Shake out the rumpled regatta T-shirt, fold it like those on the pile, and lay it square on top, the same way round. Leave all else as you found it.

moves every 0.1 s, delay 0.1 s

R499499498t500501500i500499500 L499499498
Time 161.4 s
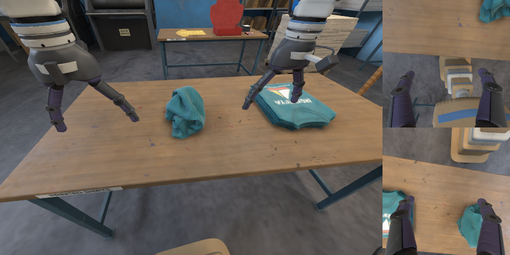C543 R551555331499600499402499480126t500426646i500574647e584485287 L447552309502600501598498519126t500575646i500426647e421485260 E487543

R495501500501500500500t500512500i500488500
R489506502502499501500e495500502
R480511504504499501500t500511499i500489499e493502505
R472516506505499501500t500507499i500490499e492506510
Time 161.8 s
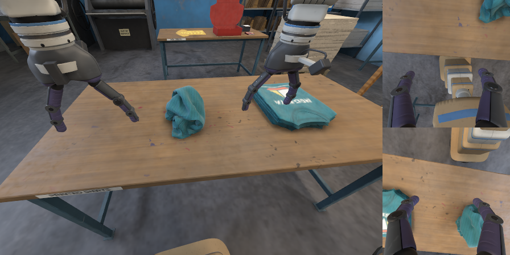C543 R547558332499600501402499479107t500438646i500561647e583486288 L447552309502600501598498519126t500575646i500426647e421485260 E487543

R467519508506498502500t500506500i500489500e490509515
R467520508506498502500t500505500i500488500e488510515
R468521508507498502500t500506500i500488500
R468523508507498502500t500507500i500495500
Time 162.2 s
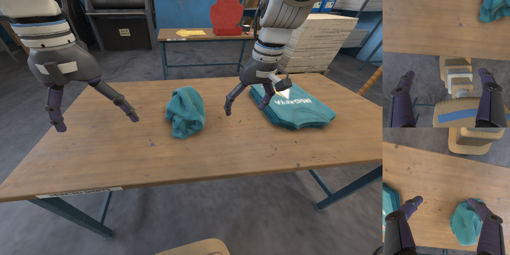C543 R534567337497599510403499476086t500445646i500548647e578489293 L447552309502600501598498519126t500575646i500426647e421485260 E487543

R469523507507499503500t500508500i500495500
R468523507507499503500t500508500
R469522507506498502500t500499500i500494500
R469522508506498502500t500507500i500481498
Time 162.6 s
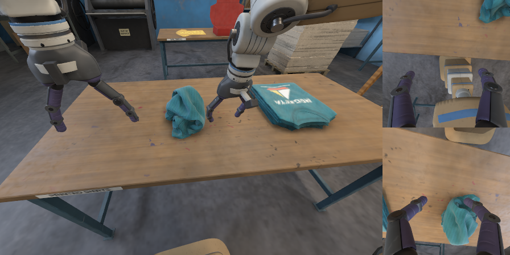C543 R521577340494598518403499474073t500453646i500543647e571494299 L447552309502600501598498519126t500575646i500426647e421485259 E487543

R469522509507498502500t500502500i500499500
R467522509507498502500t500503500i500504500
R469518507506498502500t500501500
R475514504505499502500t500501500
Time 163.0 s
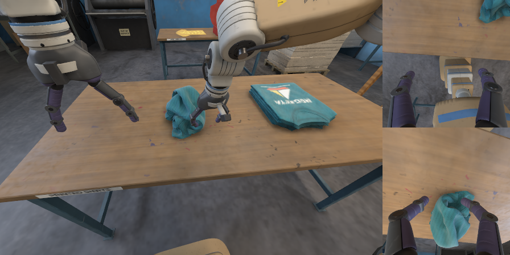C543 R508586345492596526404499472068t500456646i500541646e561500304 L447552309502600501598498519126t500575646i500426647e421485259 E487543

R484508502i500502500
R494503500502500501500
hold
hold
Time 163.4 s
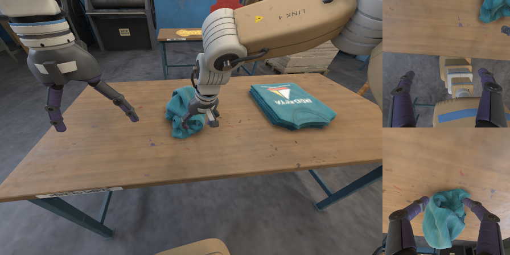C543 R504589345490595529404499471069t500457646i500542646e558502304 L447552309502600501598498519126t500575646i500426647e421485259 E487543

R500498499
hold
R500498499
R500497498
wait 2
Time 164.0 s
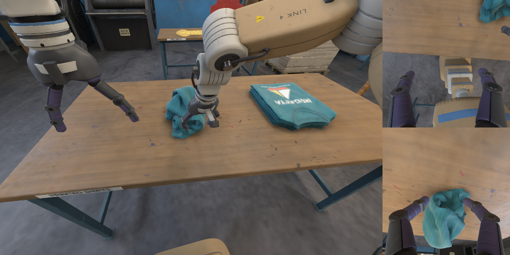C543 R503588345490595529404499471069t500457646i500542646e558502304 L447552309502600501598498519126t500575646i500426647e421485259 E487543

R501499499t500501500i500499500
R503503500503500501500t500503500i500495500
R504509501507501502500t500510499i500485498
R506516503510502503500t500504500i500494500
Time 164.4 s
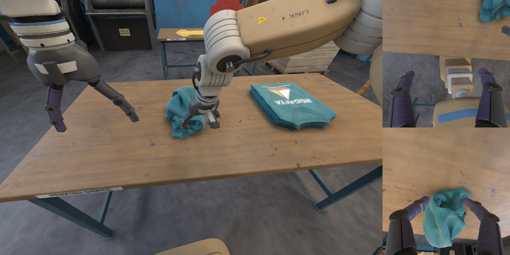C543 R504590346489594533404499472060t500460646i500537646e559502305 L447552309502600501598498519126t500575646i500426647e421485259 E487543

R505520505512502503500t500500501i500502500
R503522507513502504500t500497500i500506501
R502520508513502504500t500498500
R501517509510502503500
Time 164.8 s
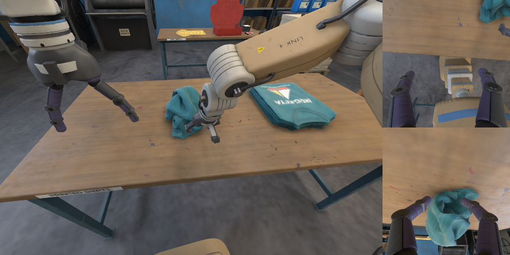C543 R506599350486586549403499475061t500461646i500538646e560508308 L447552309502600501598498519126t500575646i500426647e421485259 E487543

R500516510507501502500
R499514513504500501500e494513505
R498513515503500500500
R498510514502500500500
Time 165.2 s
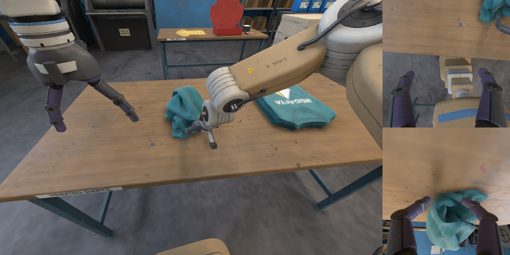C543 R505606356485582555403499475061t500461646i500538647e558513310 L447552309502600501598498519126t500575646i500426647e421485259 E487543

R499507512e502515506
R500503506501500501500
hold
hold
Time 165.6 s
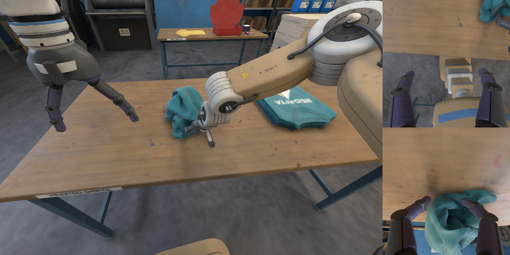C543 R505608359485581556403499476061t500461646i500538647e558517312 L447552309502600501598498519126t500575646i500426647e421485259 E487543

hold
Rt500505500i500495500
hold
Rt500505500i500495500
Rt500505500i500495500
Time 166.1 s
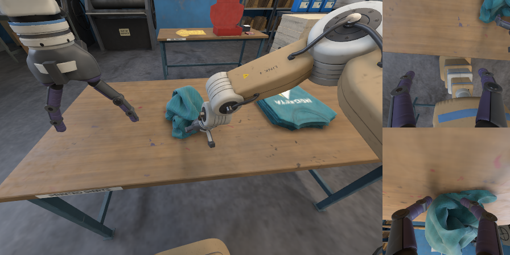C543 R505608359485581556403499476054t500465646i500535647e558517312 L447552309502600501598498519126t500575646i500426647e421485259 E487543

Rt500505500i500495500
Rt500505500i500495500
Rt500505500i500495500
Rt500505500i500495500
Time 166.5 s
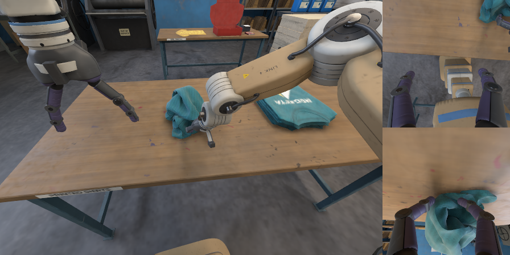C543 R505608359485581556403499476043t500470646i500530647e558517312 L447552309502600501598498519126t500575646i500426647e421485259 E487543

Rt500505500i500495500
Rt500505500i500495500
Rt500505500i500495500
Rt500505500i500495500
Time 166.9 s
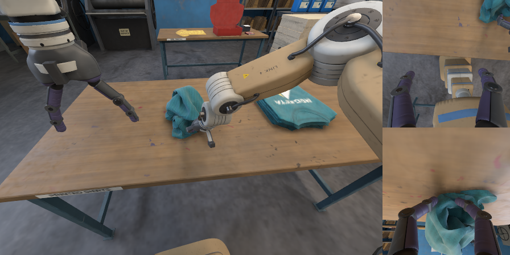C543 R505608359485581556403499476031t500477646i500524647e558517312 L447552309502600501598498519126t500575646i500426647e421485259 E487543

Rt500505500i500495500
Rt500505500i500495500
Rt500505500i500495500
Rt500505500i500495500
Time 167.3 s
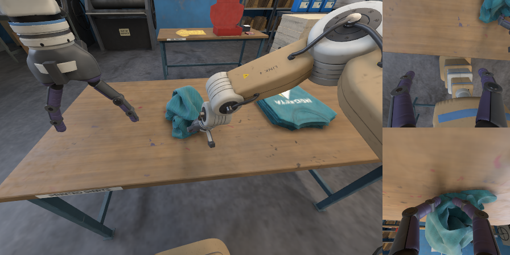C543 R505608359485581556403499476019t500483646i500519647e558517312 L447552309502600501598498519126t500575646i500426647e421485259 E487543

Rt500505500i500495500
Rt500505500i500495500
Rt500505500i500495500
Rt500505500i500495500
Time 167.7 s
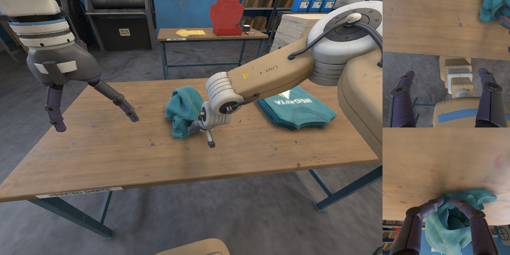C543 R505608359485581556403499476008t500489646i500513647e558517312 L447552309502600501598498519126t500575646i500426647e421485259 E487543

Rt500505500i500495500
Rt500505500i500494500
Rt500506500i500494500
Rt500507499i500493499
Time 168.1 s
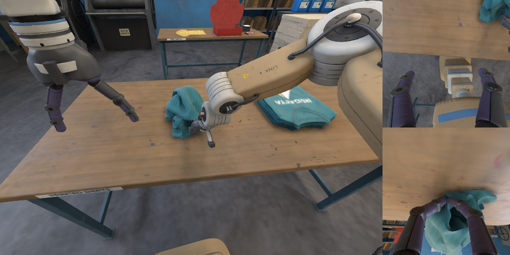C543 R505608359485581556403499476000t500493647i500510648e558517312 L447552309502600501598498519126t500575646i500426647e421485259 E487543

Rt500503499
Rt500511494i500483492
Rt500521488i500470483
Rt500529482i500460473
Ri500461474
Rt500528483
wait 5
R499490498
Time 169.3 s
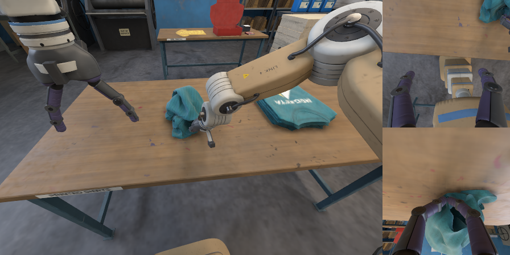C543 R505608359485581556403499476000t500494647i500509648e558517312 L447552309502600501598498519126t500575646i500426647e421485259 E487543

R499481496501500500500
R499472493502500500500
R500468490503500501500
R500465489503500501500
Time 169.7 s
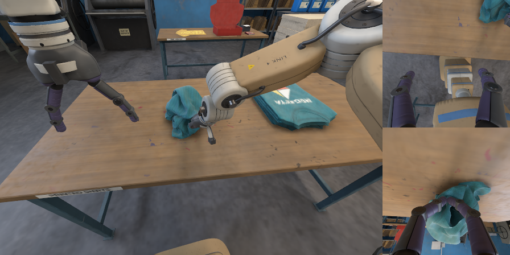C543 R504598357484580558403499475000t500494647i500509648e560511310 L447552309502600501598498519126t500575646i500426647e421485259 E487543

R500463490e503477489
R499462490502500500500e502476487
R499462489503500500500e502477486
R499462489503500501500e503479486
